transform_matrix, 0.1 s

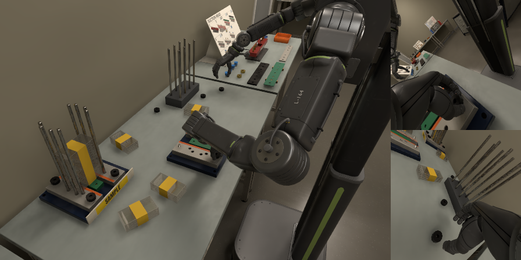R 496 -309 88, 0 0 -100, 78 63 0, 45, tips 13 11 105, 17 69 105, 3 69 105, -11 69 102, -23 71 91. L 315 231 57, 1 0 -100, 30 95 0, 19, tips 12 -23 104, 19 -53 104, 5 -57 104, -8 -36 47, -18 -35 43. Base. Camera 103 882 691, 33 -72 -61, -91 -42 1
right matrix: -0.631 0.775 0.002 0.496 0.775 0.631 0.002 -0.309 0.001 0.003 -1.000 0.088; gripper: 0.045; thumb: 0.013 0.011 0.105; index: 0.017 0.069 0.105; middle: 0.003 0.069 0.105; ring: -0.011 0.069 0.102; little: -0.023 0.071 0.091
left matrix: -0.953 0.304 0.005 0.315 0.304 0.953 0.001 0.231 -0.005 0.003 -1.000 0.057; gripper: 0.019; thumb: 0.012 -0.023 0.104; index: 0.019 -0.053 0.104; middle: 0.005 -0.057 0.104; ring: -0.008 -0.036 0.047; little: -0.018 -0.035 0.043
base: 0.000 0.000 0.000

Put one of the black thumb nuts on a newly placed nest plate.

right matrix: -0.631 0.775 0.002 0.497 0.775 0.631 0.002 -0.309 0.000 0.003 -1.000 0.088; thumb: 0.013 0.010 0.105; middle: 0.003 0.068 0.105; ring: -0.011 0.070 0.102
left matrix: -0.864 0.503 -0.001 0.316 0.503 0.864 -0.001 0.231 0.000 -0.002 -1.000 0.056; gripper: 0.004; thumb: 0.010 -0.040 0.099; index: 0.019 -0.051 0.104; middle: 0.005 -0.044 0.099; ring: -0.009 -0.036 0.047; little: -0.018 -0.034 0.043
